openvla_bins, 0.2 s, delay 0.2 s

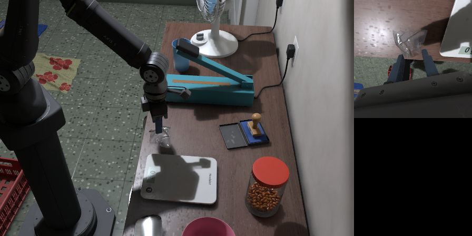R -64 20 1220, 0 72 70, 24 68 -69, 40. Camera 1759, 0 -72 -70

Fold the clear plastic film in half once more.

128 128 128 128 130 130 94
